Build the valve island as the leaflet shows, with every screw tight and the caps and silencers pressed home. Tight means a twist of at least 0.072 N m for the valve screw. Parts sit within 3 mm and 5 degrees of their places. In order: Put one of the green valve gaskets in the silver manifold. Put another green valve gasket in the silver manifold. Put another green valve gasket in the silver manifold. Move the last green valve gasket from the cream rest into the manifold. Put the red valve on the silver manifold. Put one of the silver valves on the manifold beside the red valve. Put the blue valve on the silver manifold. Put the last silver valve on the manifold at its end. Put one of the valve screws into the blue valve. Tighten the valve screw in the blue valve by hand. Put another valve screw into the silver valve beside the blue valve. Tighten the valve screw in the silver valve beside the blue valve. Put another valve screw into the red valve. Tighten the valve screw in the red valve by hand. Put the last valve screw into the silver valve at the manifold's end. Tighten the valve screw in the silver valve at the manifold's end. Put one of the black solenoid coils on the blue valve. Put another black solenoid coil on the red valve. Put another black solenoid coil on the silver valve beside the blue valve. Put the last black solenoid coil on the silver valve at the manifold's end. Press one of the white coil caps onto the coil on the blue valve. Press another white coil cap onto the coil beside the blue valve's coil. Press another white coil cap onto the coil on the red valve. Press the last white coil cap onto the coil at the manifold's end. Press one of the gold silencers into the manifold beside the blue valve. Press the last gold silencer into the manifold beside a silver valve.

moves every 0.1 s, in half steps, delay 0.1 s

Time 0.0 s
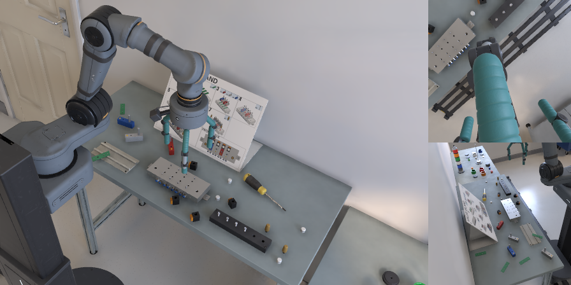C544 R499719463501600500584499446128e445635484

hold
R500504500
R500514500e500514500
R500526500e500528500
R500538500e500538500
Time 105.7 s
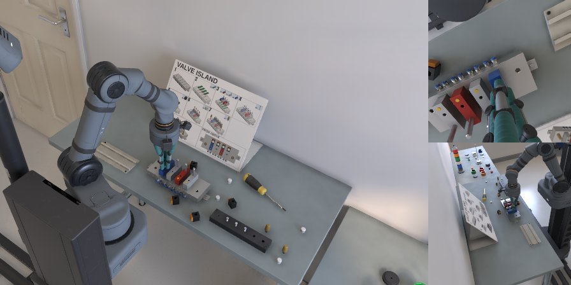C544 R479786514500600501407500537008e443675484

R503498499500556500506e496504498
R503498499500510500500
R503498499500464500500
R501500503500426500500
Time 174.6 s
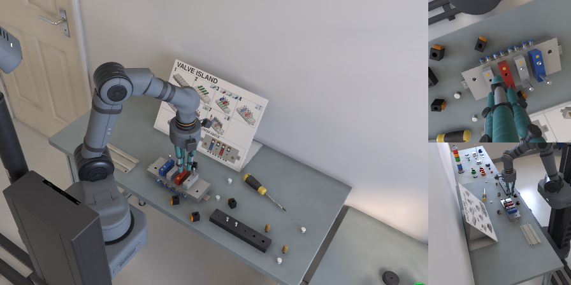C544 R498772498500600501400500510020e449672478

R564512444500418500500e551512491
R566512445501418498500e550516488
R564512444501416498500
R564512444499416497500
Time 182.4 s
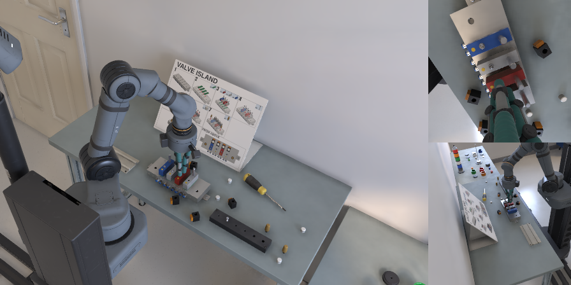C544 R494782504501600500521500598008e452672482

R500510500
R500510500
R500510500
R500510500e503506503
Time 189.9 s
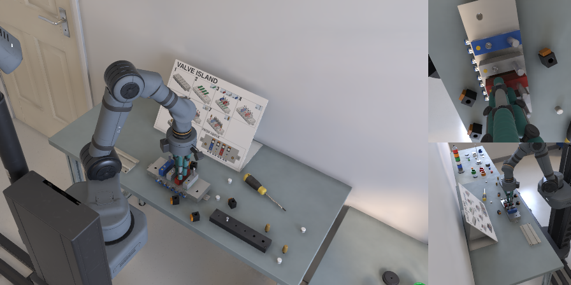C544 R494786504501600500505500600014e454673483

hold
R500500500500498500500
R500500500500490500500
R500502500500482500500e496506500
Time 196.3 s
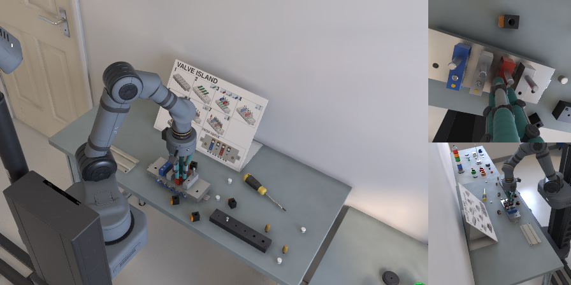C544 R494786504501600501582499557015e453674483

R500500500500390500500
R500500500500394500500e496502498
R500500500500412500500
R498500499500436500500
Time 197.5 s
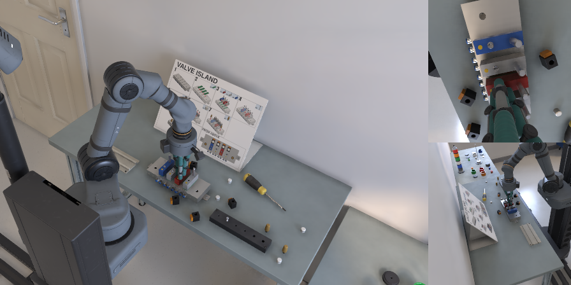C544 R494786504501600500508500600009e454674483

R503500499500600500500
R503500499500610500500
R503500499500610500500
R503500499500610500500
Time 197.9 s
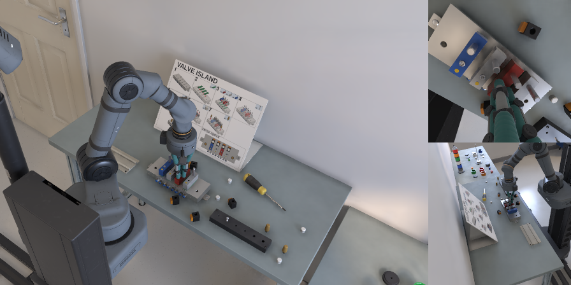C544 R494786504501600500573499568008e454674483

R503500499501610498500
R503500499501610498500
R503500499500610500500
R503500499500610500500
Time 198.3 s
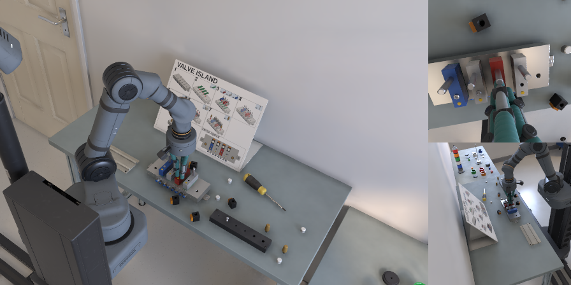C544 R494786504501600500600499492008e453674483

R503500499500612500500
R503500499501612498500
R503500499501610498500
R503500499500610500500
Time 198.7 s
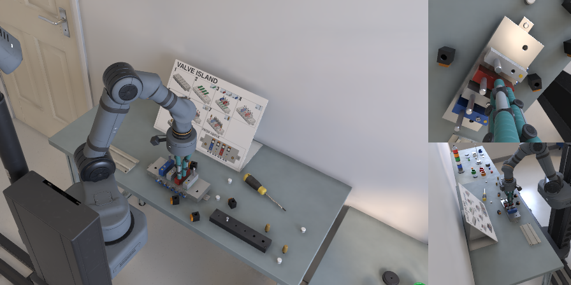C544 R494786504501600500553500415008e453675483

R503498499500610500500e494508500
R503498499501610498500
R501498498501610498500
R503498499501612498500
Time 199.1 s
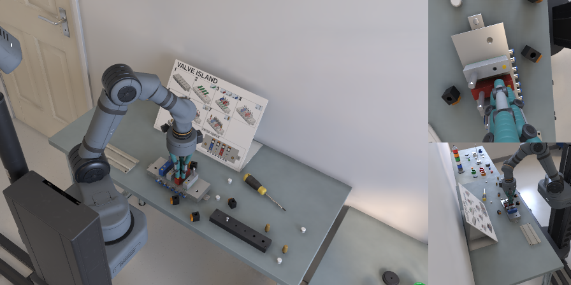C544 R494786504501600500483501401008e453676483

R503498499500612500500
R503498499500610500500
R503498499500610500500
R503498499500610500500
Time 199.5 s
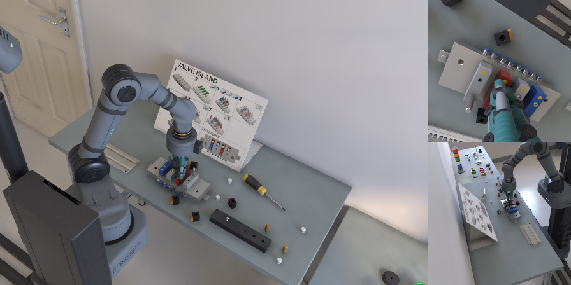C544 R494786504500600501415501447008e453676482

R503498499498610499500
R503498499498610499500
R503498499501612498500
R503498499501612498500
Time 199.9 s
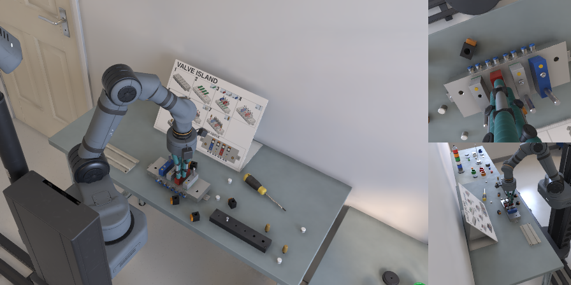C544 R494786504500600500404500527008e453676483

R503498499500606500500
R503498499500586500500
R503498499500560500510
R503498499500510500507
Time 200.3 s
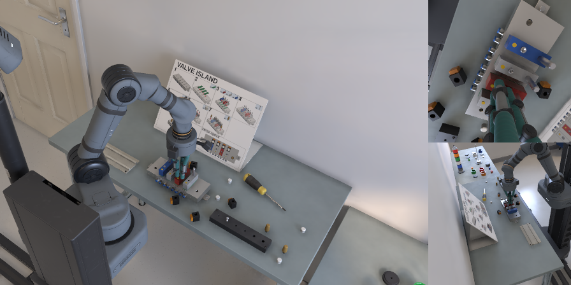C544 R494786504501600501445500583008e452676482

R503498499498462499500e496502498
R497500501498424499500
R497502501500402500500
R500502500500392500500
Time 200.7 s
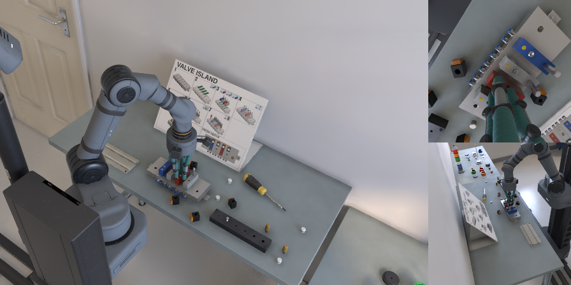C544 R494786504501600500420501559018e452676482

R502500501500390500500
R500500500500390500500
R500500500500388500500
R500500500500388500500e497502501
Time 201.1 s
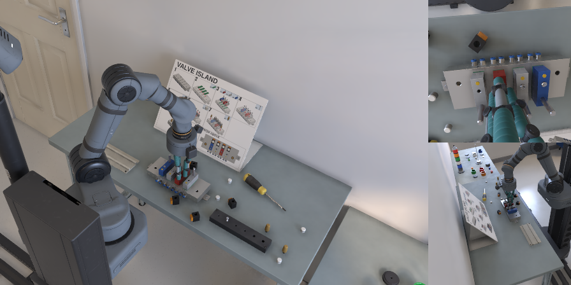C544 R494786504501600500402501481015e452675482

R500500500500388500500
R498500499500390500500
R500500500500390500500
R502500501500390500500
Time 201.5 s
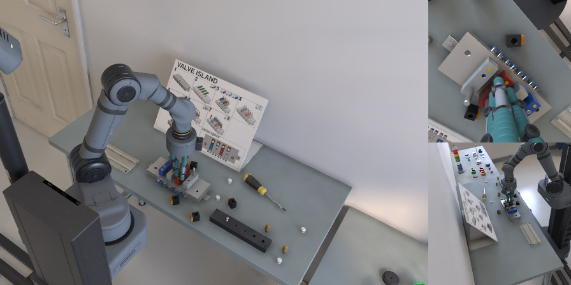C544 R494786504501600501448501414015e452675482

R500500500498390499500
R500500500498390499500
R500500500499390502500
R500500500499390502500e500502500
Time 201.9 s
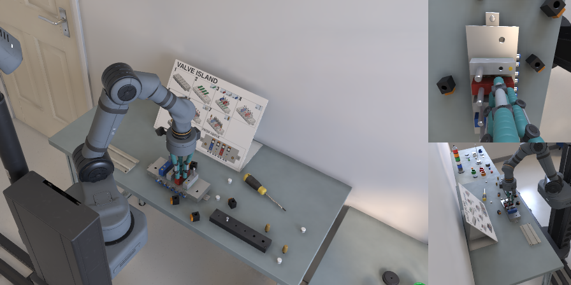C544 R494786504502600500529500404015e453675483

R500500500500388500500
R498500499500390500500
R500500500500390500500
R502500501498390499500
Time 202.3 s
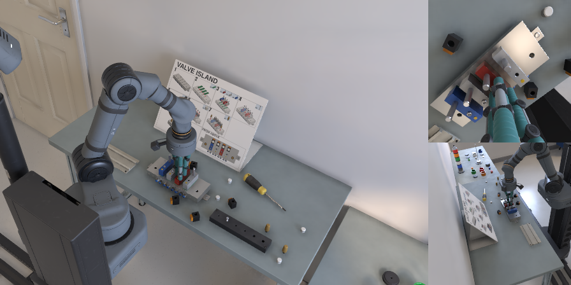C544 R494786504501600501594499466015e453675483

R500500500498388499500
R498500499499388502500
R500500500499390502500
R502500501500390500500
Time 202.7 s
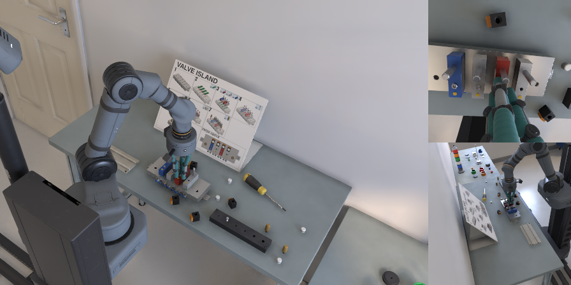C544 R494786504501600500592499538015e454674483

R500500500500390500500e498500499
R498500499500390500500
R498500499498394499500
R502500501498412499500
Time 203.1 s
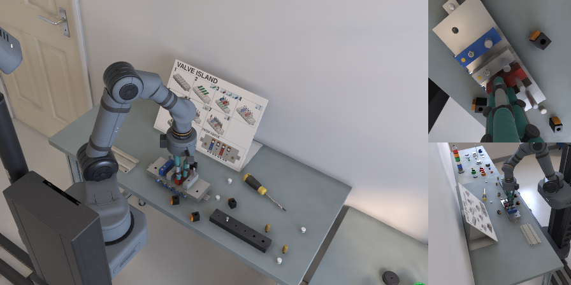C544 R494786504501600501534499594015e454674483

R500500500500436500500
R500500500500466500500
R500500500500490500500
hold
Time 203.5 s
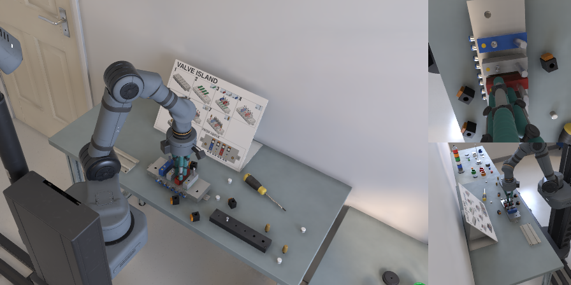C544 R494786504501600500495500600015e454673483

hold
R500500500500524500485
R500500500500550500500
R500500500500578500500
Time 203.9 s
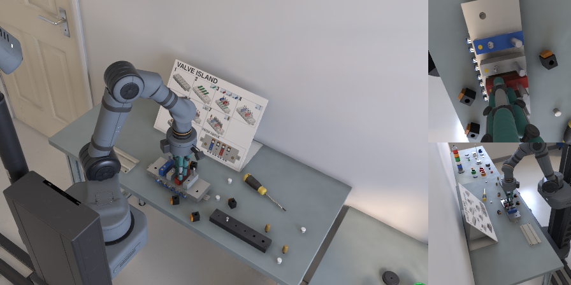C544 R494786504501600500507500600012e454673483

R501500498500600500500
R503500499500608500500
R503500499500610500500
R503500499501612498500
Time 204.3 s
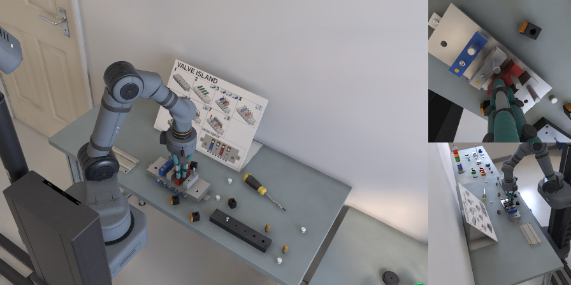C544 R494786504501600500572500569008e454674483

R503500499501612498500
R503498499500610500500
R503498499502610501500e493508497
R503498499503610499500
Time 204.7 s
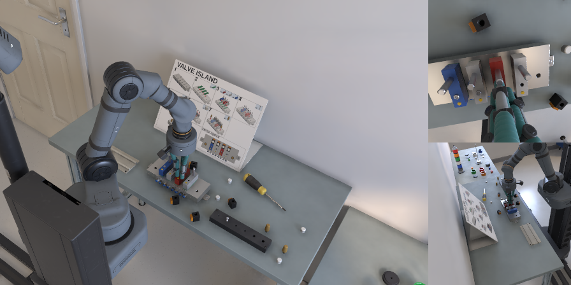C544 R494786504500600500598500482008e453675483

R501498498501610498500
R503500499498610499500
R503500499500610500500
R503500499501610498500
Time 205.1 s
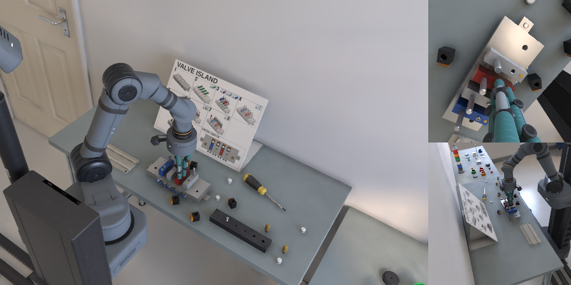C544 R494786504500600500553500415007e453675483

R503500499501610498500
R503500499500612500500
R503500499500610500500
R503500499501610498500
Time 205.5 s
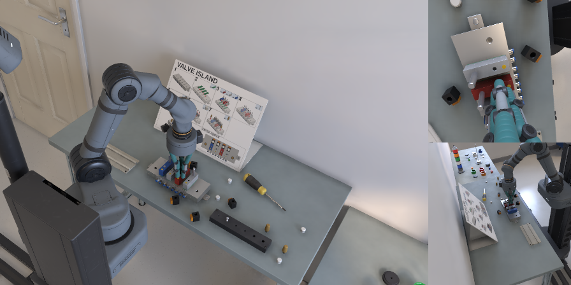C544 R494786504500600500482500402007e453675483

R503500499501610498500
R503500499500610500500
R503500499500610500500
R503500499500610500500
